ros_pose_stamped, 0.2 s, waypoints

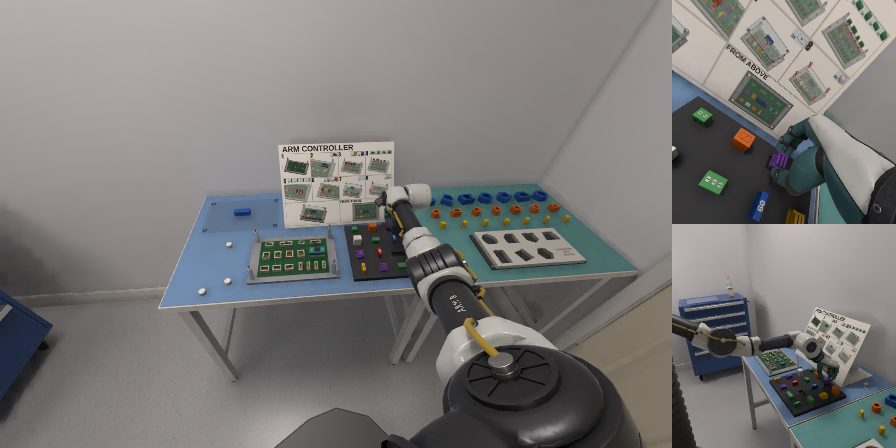R 533 -649 47, 0 0 -100, 87 -50 0, 21, tips 15 27 124, 24 63 125, 6 63 125, -10 42 56, -22 42 51. Base. Head -36 40. Camera 87 -56 687, 58 -45 -68, -59 -81 3
pose: {position: {x: 0.5331, y: -0.6487, z: 0.0468}, orientation: {x: 0.865, y: 0.502, z: -0.001, w: 0.001}}
gripper: {position: 0.0211}
thumb: {thumb_x: 0.0153, thumb_y: 0.0269, thumb_z: 0.1240}
index: {index_x: 0.0239, index_y: 0.0629, index_z: 0.1252}
middle: {middle_x: 0.0059, middle_y: 0.0631, middle_z: 0.1248}
ring: {ring_x: -0.0100, ring_y: 0.0423, ring_z: 0.0560}
little: {little_x: -0.0219, little_y: 0.0421, little_z: 0.0509}
base: {forward: 0.0000, left: 0.0000, turn_left: 0.000}
head: {pan: -0.627, tilt: 0.697}

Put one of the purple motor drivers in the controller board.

pose: {position: {x: 0.5341, y: -0.6480, z: 0.0595}, orientation: {x: 0.865, y: 0.502, z: -0.001, w: 0.001}}
gripper: {position: 0.0061}
thumb: {thumb_x: 0.0181, thumb_y: 0.0564, thumb_z: 0.1131}
index: {index_x: 0.0216, index_y: 0.0480, index_z: 0.1201}
middle: {middle_x: 0.0053, middle_y: 0.0484, middle_z: 0.1180}
ring: {ring_x: -0.0105, ring_y: 0.0418, ring_z: 0.0566}
little: {little_x: -0.0214, little_y: 0.0418, little_z: 0.0511}
